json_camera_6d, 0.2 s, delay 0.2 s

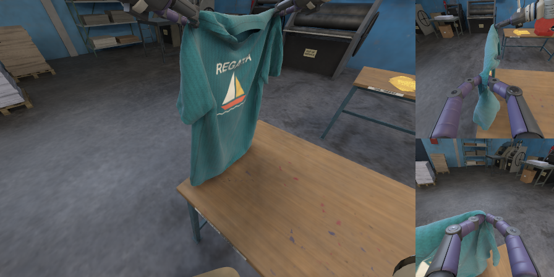R 229 -408 504, -38 -29 88, 91 -28 31, 0, tips 0 -8 147, 0 7 149. L -34 -235 313, 53 -19 83, 81 39 -43, 0, tips 0 5 147, 0 -9 148. Base. Head -14 42. Camera 657, 0 -74 -67
{"right": {"position": [0.229, -0.408, 0.504], "rotation": [-0.152, -0.916, -0.372, 0.911, -0.276, 0.307], "gripper": 0.000, "thumb": [0.000, -0.008, 0.147], "index": [0.000, 0.007, 0.149]}, "left": {"position": [-0.034, -0.235, 0.313], "rotation": [0.238, -0.900, -0.364, 0.814, 0.389, -0.432], "gripper": 0.000, "thumb": [0.000, 0.005, 0.147], "index": [0.000, -0.009, 0.148]}, "base": [0.000, 0.000, 0.000], "head": [-0.245, 0.731]}

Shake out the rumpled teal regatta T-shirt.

{"right": {"position": [0.243, -0.380, 0.510], "rotation": [-0.165, -0.923, -0.346, 0.911, -0.278, 0.305], "gripper": 0.000, "thumb": [0.000, 0.019, 0.131], "index": [0.000, -0.033, 0.121]}, "left": {"position": [-0.020, -0.206, 0.318], "rotation": [0.253, -0.902, -0.351, 0.809, 0.396, -0.435], "gripper": 0.000, "thumb": [0.000, -0.021, 0.130], "index": [0.000, 0.029, 0.122]}, "base": [0.000, 0.000, 0.000], "head": [-0.245, 0.731]}
